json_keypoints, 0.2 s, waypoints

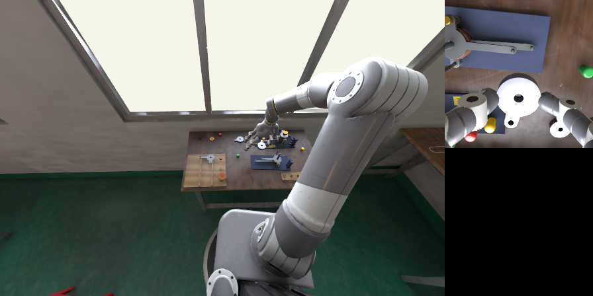R 573 -16 901, 1 0 -100, -11 99 0, 43, tips 0 -34 175, 30 95 176, 0 32 178, -30 95 176. Base. Camera 13 164 1595, 59 6 -81, 10 -100 0
{"arm": {"points": [571.2, -16.6, 1021.3, 575.9, -47.4, 901.3, 569.1, 15.2, 901.4], "thumb": [0.0, -34.4, 175.3], "index": [30.3, 94.6, 176.4], "middle": [0.0, 31.8, 177.5], "ring": [-30.3, 95.0, 176.4]}, "base": [0.0, 0.0, 0.000]}

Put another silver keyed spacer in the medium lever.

{"arm": {"points": [549.1, -104.1, 1019.3, 553.8, -127.7, 899.3, 544.7, -79.8, 899.4], "thumb": [0.0, -16.0, 170.4], "index": [30.3, 94.2, 176.6], "middle": [0.0, 3.0, 168.2], "ring": [-30.3, 95.8, 175.8]}, "base": [0.2, 0.0, 0.000]}
